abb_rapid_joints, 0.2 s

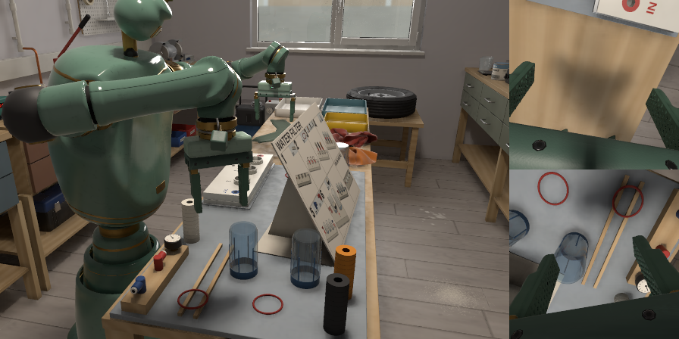R joints 134 69 -112 98 -122 118 44, 488 -425 208, 4 -6 -100, -84 -55 0, 73. L joints 86 69 -58 116 146 -139 9, 436 350 173, 0 0 -100, -100 0 0, 110. Torso joints 253. Base. Camera 708 -1091 539, -22 91 -36, 97 23 0
T_ROB_R: MoveAbsJ [133.7,68.8,-111.9,98.4,-121.7,118.4,44.3], vmax, fine, tool0;
T_ROB_R: g_MoveTo 73.0;
T_ROB_L: MoveAbsJ [85.6,69.2,-57.6,115.8,145.8,-138.8,8.7], vmax, fine, tool0;
T_ROB_L: g_MoveTo 110.0;
Set_torso [253.5];
Set_base [0.0,0.0,0.0];

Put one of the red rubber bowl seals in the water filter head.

T_ROB_R: MoveAbsJ [128.5,75.6,-111.7,101.4,-122.6,113.6,52.3], vmax, fine, tool0;
T_ROB_L: MoveAbsJ [85.7,69.2,-57.6,115.8,145.8,-138.9,8.8], vmax, fine, tool0;
